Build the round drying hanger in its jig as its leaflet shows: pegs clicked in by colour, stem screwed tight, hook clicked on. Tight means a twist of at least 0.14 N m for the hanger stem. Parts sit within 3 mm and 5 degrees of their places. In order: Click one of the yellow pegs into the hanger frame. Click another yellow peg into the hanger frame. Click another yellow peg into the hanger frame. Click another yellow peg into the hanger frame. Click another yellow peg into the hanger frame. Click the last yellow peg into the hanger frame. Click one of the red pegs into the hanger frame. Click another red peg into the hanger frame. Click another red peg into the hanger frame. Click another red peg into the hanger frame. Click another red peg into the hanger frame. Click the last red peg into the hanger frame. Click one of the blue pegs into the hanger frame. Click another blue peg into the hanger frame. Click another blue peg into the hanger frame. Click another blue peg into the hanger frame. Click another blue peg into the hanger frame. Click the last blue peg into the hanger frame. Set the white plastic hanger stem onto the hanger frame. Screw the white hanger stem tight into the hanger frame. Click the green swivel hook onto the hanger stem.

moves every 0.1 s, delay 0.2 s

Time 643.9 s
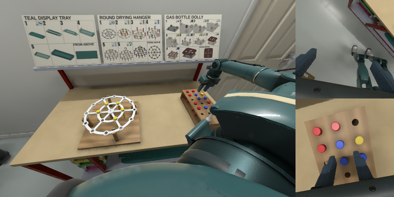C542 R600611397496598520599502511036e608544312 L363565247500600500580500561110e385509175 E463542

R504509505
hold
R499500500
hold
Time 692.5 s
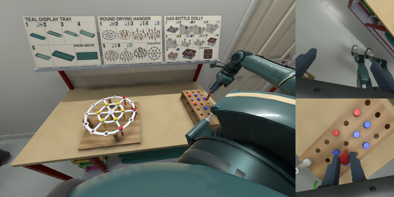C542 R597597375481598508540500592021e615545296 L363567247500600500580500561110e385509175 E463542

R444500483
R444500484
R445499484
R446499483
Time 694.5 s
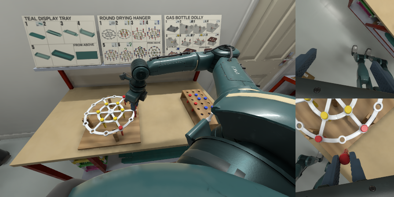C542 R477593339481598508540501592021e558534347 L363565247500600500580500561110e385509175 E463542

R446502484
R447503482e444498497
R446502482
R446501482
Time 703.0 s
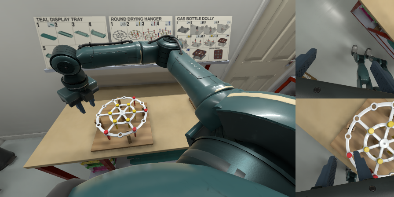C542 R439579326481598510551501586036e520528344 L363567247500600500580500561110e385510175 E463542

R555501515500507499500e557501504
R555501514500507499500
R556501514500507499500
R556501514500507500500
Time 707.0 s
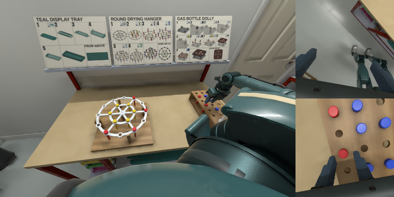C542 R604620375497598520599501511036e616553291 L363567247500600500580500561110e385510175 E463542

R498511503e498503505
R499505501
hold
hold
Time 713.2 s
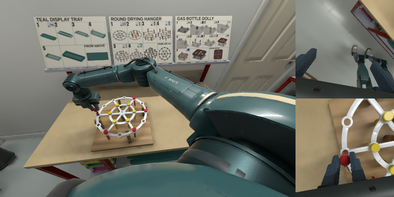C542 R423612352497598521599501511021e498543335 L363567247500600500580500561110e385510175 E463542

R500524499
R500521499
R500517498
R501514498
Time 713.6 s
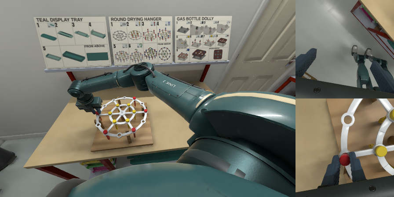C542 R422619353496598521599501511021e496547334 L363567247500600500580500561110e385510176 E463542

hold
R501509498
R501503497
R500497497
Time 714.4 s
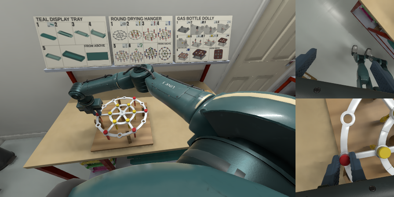C542 R423621352497598520599501511021e496548333 L363567247500600500580500561110e385509175 E463542

R500499500
R500500500500500500515
R500501500500500500511
hold
hold
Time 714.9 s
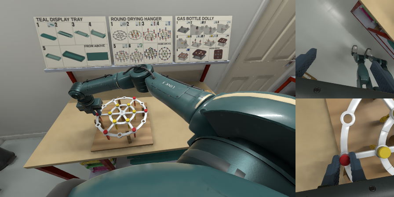C542 R423621352497598520599501511021e496548333 L363567247500600500580500561110e385510175 E463542

R501499500
R501492500
R504484501500500500504
R518480504
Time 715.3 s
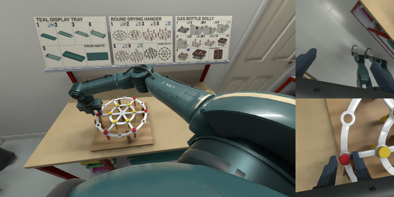C542 R423621352497598520599501511032e496548334 L363567247500600500580500561110e385510175 E463542

R534482508
R546489511e544484524 Le500500500
R551496513
R554499515
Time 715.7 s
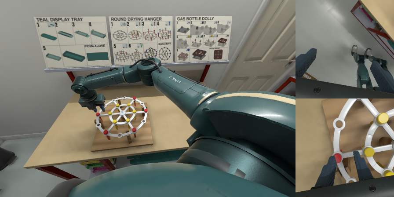C542 R430614353496598521599501511036e505543339 L363567247500600500580500561110e385510175 E463542

R554500515500500499500
R554500514e551495510
R554501513e551495506
R553500513e550494502
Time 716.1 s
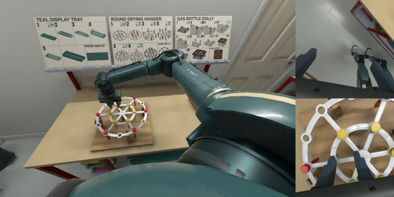C542 R455613360496598521599501512036e532539348 L363567247500600500580500561110e385509175 E463542

R552500513
R552498513
R554499513
R553500513
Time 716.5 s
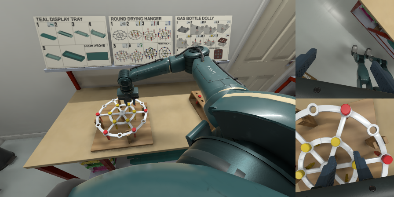C542 R478612365496598521599501512036e554537348 L363567247500600500580500561110e385509175 E463542

R552500514
R552500515e542499483
R553501514
R553501513
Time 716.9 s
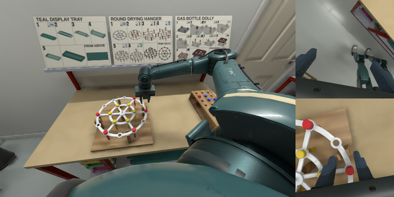C542 R498612370497598521599501512036e570538343 L363567247500600500580500561110e385509175 E463542

R553501512
R553500514
R553499515
R552500515
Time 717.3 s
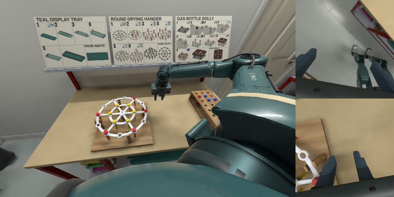C542 R524612377497598521599501512036e592540330 L363567247500600500580500561110e385510175 E463542

R553501514
R553502512
R553501513
R553500514
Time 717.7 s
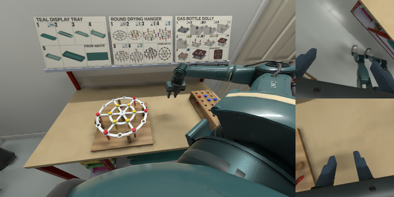C542 R544612382497598521599501512036e600542322 L363567247500600500580500561110e385510175 E463542

R551499514
R551499514e507506487
R551499514
R552498514
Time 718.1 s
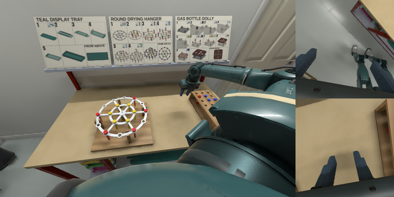C542 R569612388497598521599501512036e608544312 L363567247500600500580500561110e385510175 E463542

R553499514
R549504513
R541510513
R526514510
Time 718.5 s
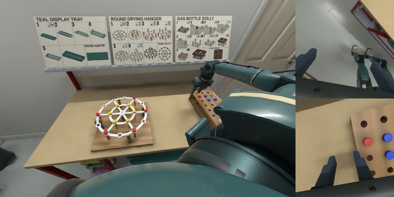C542 R589612394497598520599501511036e609545311 L363567247500600500580500561110e385510175 E463542

R511515506
R503510503
hold
hold
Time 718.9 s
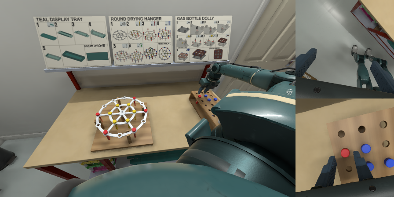C542 R601617398497598520599501512036e607544314 L363567247500600500580500561110e385510175 E463542

R499511502
R498522503
R499521503
R500513501
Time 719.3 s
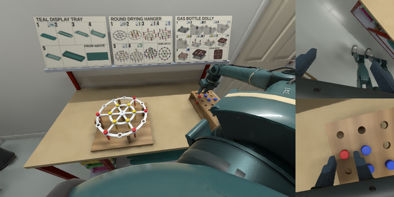C542 R601620398497598521599501511036e606544315 L363567247500600500580500561110e385510175 E463542

R501506500
hold
R500500500
R500500500500500500465
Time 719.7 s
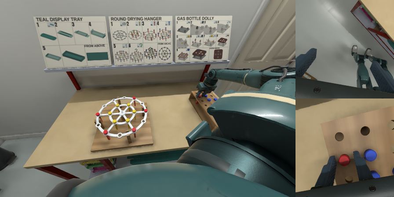C542 R601626399497598521599501511036e604544318 L363567247500600500580500561110e385510175 E463542

hold
hold
hold
hold
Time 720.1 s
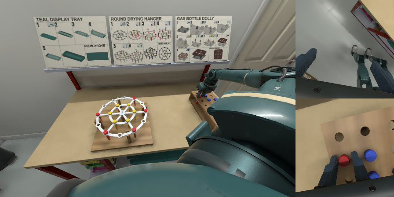C542 R601626399497598521599501511022e604544318 L363567247500600500580500561110e385510175 E463542

hold
R500498500
R500490500
R500480500
R499468501
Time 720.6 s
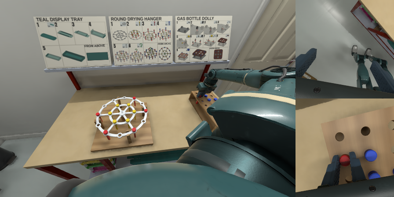C542 R601626399497598521599501511021e604544318 L363567247500600500580500561110e385510175 E463542

R499460501
R499458500
R497459499e503503493
R482464499e501503499
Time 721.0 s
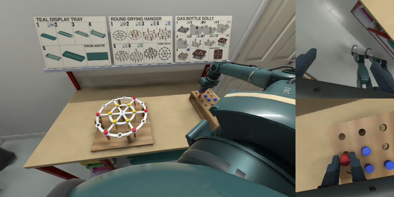C542 R601613399497598521599501511021e606543314 L363567247500600500580500561110e385510175 E463542

R464471498
R452483497
R447493496
R445500496
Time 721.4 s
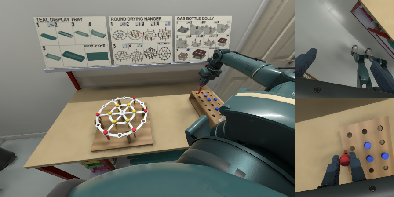C542 R591596399497598521599501511021e607544314 L363567247500600500580500561110e385509175 E463542

R444502496
R444503495
R443501494
R445500494
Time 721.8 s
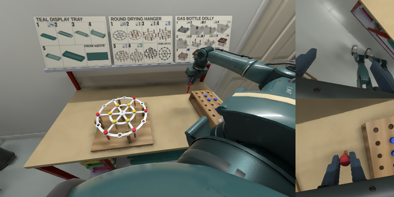C542 R570596397497598521599500511021e604542318 L363567247500600500580500561110e385509175 E463542

R445500494
R445500494e476491522
R444500494e473490522
R445500495e471490522
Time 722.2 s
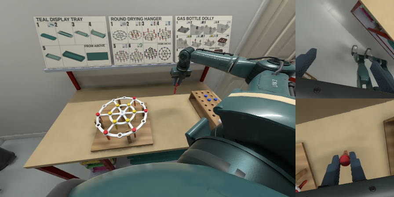C542 R546596395497598521599500511021e596540327 L363567247500600500580500561110e385509175 E463542

R446500495
R444499495
R443500494
R444499496
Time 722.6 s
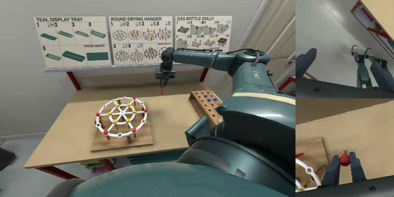C542 R519597392497598521599500511021e579536339 L363567247500600500580500561110e385510175 E463542

R444498497e455493516
R445499498e454494513
R446499498e453496510
R446500495e452498507
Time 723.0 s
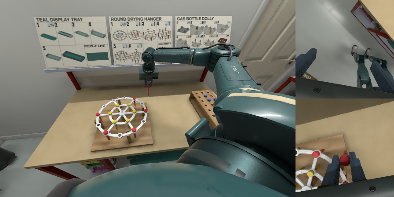C542 R498596391497598520599500511021e565534345 L363567247500600500580500561110e385510175 E463542

R446500494e451500504
R446499494e449502501
R446499494e448501497
R446500495
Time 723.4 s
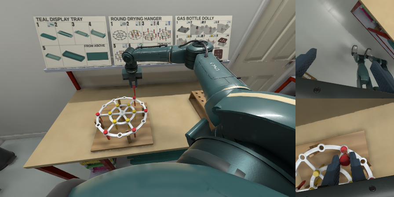C542 R474596389497598520599500511021e544533348 L363567247500600500580500561110e385509175 E463542

R447500497
R451502498
R459505499
R473510499
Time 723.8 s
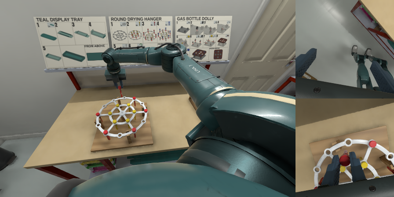C542 R448596387497598520599500511021e515536343 L363567247500600500580500561110e385510175 E463542

R486512500
R495509501
hold
R500500500
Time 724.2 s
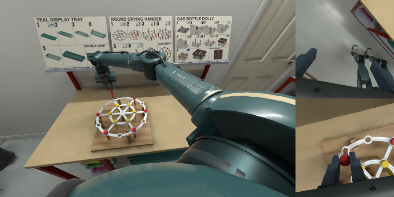C542 R438600387497598520599500511021e505539339 L363567247500600500580500561110e385510175 E463542

hold
hold
R501502500
R502505499
R502509499
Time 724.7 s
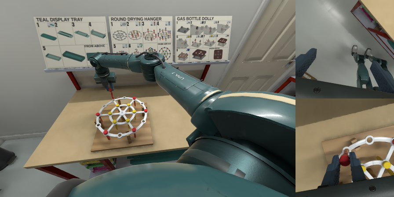C542 R438601387497598521599501511021e505540339 L363567247500600500580500561110e385510175 E463542

R501512499
R500518500
R499524500
R499527500
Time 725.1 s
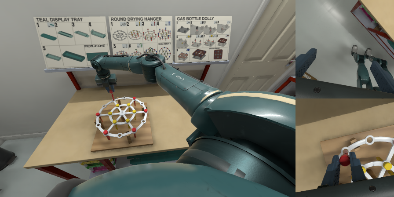C542 R439605386497598521599501511021e505542340 L363567247500600500580500561110e385510175 E463542

R499526501e495511495
R500525501
R500527500
R499526500
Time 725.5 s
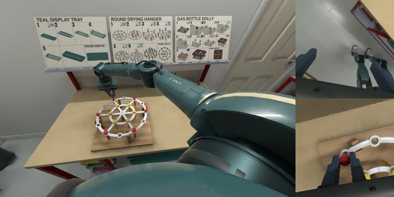C542 R438615387497598521599501511021e503548338 L363567247500600500580500561110e385510176 E463542

R500521501
R500517501
R500514501
hold
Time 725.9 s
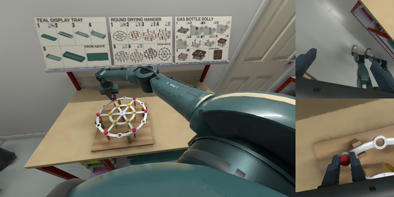C542 R438622387497598521599500511021e501551337 L363567247500600500580500561110e385510176 E463542

R500510501
R500504501
R500498501
R500497501
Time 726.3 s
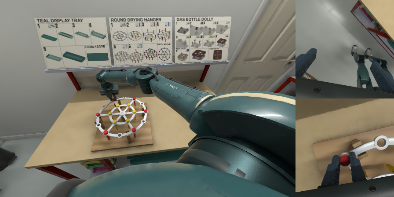C542 R438623387497598521599501511021e501552337 L363567247500600500580500561110e384510176 E463542

R500497501
hold
hold
hold
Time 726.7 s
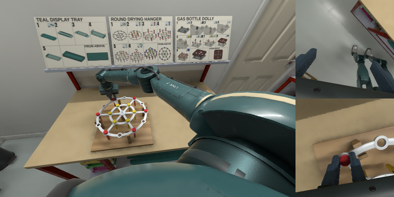C542 R438622387497598521599501511021e502551337 L363567247500600500580500561110e385510175 E463542

hold
R500500499500500500514
R500501499500500500511
hold
hold
